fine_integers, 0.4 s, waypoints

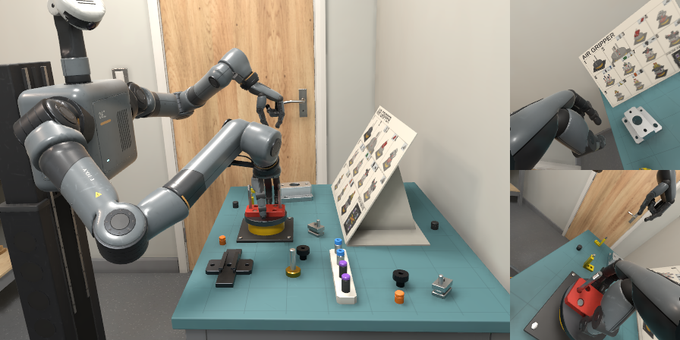R 504 -29 66, 2 0 -100, -1 100 0, 53, tips 17 9 124, 26 78 124, 6 80 125, -15 79 121. L 515 289 224, 1 0 -100, -98 -17 -1, 8, tips 17 -29 124, 25 -64 125, 6 -43 75, -13 -40 67. Base. Camera 596 -1046 467, -10 95 -28, 99 9 -6
50396,-2876,6620,-87,31240,-45,5316,1697,922,12361,2639,7809,12449,560,7967,12455,-1550,7944,12104,51469,28887,22419,-24023,20133,-86,837,1673,-2875,12394,2503,-6380,12483,560,-4345,7493,-1312,-4031,6651,0,0,0

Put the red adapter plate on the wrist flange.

50396,-2868,6467,-84,31247,-97,6199,1694,901,12362,2781,8850,12453,560,8555,12438,-1635,8481,12111,51509,28904,22410,-24024,20133,-85,836,1682,-2875,12399,2488,-6327,12481,560,-4352,7426,-1315,-4031,6661,-1,0,-1
